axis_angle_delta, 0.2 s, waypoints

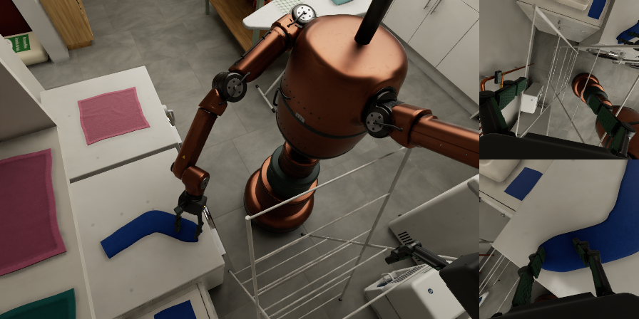R 707 181 877, 36 36 -86, 71 -71 0, 70. L 362 637 1432, 0 0 -100, 0 -100 0, 138. Camera 699 496 1959, -27 -42 -87, -90 43 6

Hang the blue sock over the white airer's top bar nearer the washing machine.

right position: -0.1 0.0 -0.5; rotation: -0.09 0.87 0.48 0.3; gripper: 6.0
left position: 0.1 0.1 -0.1
